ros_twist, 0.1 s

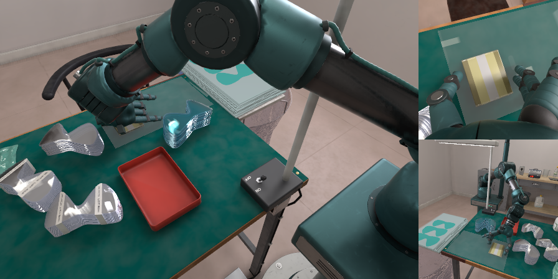R 708 350 23, 56 -26 -79, -31 -95 9, 97, tips 0 -58 145, 35 103 129, 12 57 147, -12 57 147, -35 103 129. Camera 52 489 559, 57 -40 -72, -58 -82 -1

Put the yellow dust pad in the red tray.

twist: {linear: {x: 0.000, y: 0.000, z: 0.000}, angular: {x: 0.00, y: 0.00, z: 0.00}}
gripper: {position: 0.083}
thumb: {thumb_x: 0.000, thumb_y: 0.039, thumb_z: 0.000}
index: {index_x: 0.000, index_y: 0.000, index_z: 0.000}
middle: {middle_x: 0.000, middle_y: -0.031, middle_z: 0.000}
ring: {ring_x: 0.000, ring_y: -0.031, ring_z: 0.000}
little: {little_x: 0.000, little_y: 0.000, little_z: 0.000}
